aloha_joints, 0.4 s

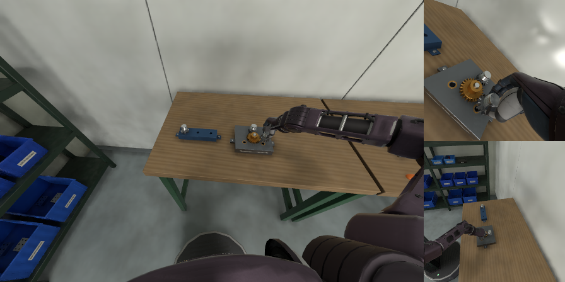R joints 105 71 -124 113 50 -50 68, 495 -305 94, 1 0 -100, 99 -12 0, 19, tips 13 24 104, 20 56 105, 4 54 104, -8 36 47, -18 35 43. Torso joints 686. Base. Head -8 51. Camera 126 -14 551, 62 -8 -78, -14 -99 0
[1.826, 1.235, -2.157, 1.979, 0.869, -0.867, 1.189, 0.23, 0.013, 0.024, 0.104, 0.020, 0.056, 0.105, 0.004, 0.054, 0.104, -0.008, 0.036, 0.047, -0.018, 0.035, 0.043, 0.686, 0.000, 0.000, 0.000, -0.138, 0.890]

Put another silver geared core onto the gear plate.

[1.763, 1.240, -2.110, 1.975, 0.831, -0.863, 1.203, 0.04, 0.016, 0.048, 0.095, 0.018, 0.040, 0.099, 0.005, 0.044, 0.100, -0.008, 0.036, 0.047, -0.018, 0.035, 0.043, 0.686, 0.000, 0.000, 0.000, -0.138, 0.890]
